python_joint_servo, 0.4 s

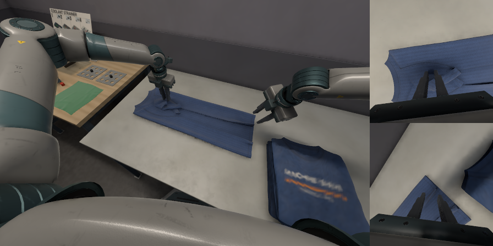R joints 116 55 -124 131 -107 65 -31, 541 -283 107, 32 1 -95, -89 -33 -31, 40. L joints 100 35 -114 96 92 -66 45, 663 199 51, 11 -3 -99, -26 -97 0, 19. Torso joints 648. Base. Camera 128 10 564, 58 8 -81, 14 -99 0
right.servo_j([2.019, 0.962, -2.172, 2.286, -1.866, 1.141, -0.537])
right.gripper.move(0.040)
left.servo_j([1.753, 0.612, -1.997, 1.678, 1.603, -1.154, 0.787])
left.gripper.move(0.019)
torso.move(0.648)
base.move(0.000, 0.000, 0.000)

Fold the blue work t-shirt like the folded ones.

right.servo_j([1.984, 0.965, -2.119, 2.209, -1.761, 1.148, -0.824])
left.servo_j([1.738, 0.638, -2.013, 1.733, 1.567, -1.140, 0.823])
left.gripper.move(0.014)
torso.move(0.652)
